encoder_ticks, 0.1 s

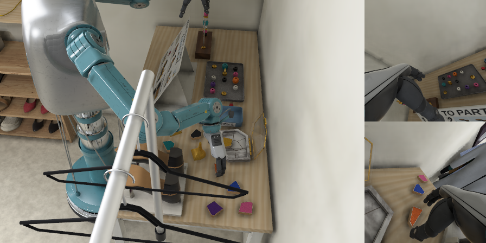R joints 42 61 -56 90 36 -96 125, 419 -515 47, 0 0 -100, -15 -99 0, 72, tips 15 3 124, 21 90 126, 4 91 125. L joints 73 9 -43 100 29 -115 50, 532 60 345, 0 0 -100, -100 0 0, 96, tips 15 12 123, 21 -106 124, 4 -106 125. Torso joints 350. Base. Camera 44 -1197 1064, 23 66 -72, 95 -33 0
2526,2746,1406,3067,2457,957,3471,72,15,3,124,21,90,126,4,91,125,2881,2147,1557,3181,2382,739,2614,96,15,12,123,21,-106,124,4,-106,125,350,0,0,2048

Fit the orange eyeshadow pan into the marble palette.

2524,2743,1405,3062,2455,961,3471,72,15,3,124,21,90,126,5,90,125,2881,2146,1557,3181,2382,739,2614,96,15,12,123,21,-106,124,4,-106,125,350,0,0,2048
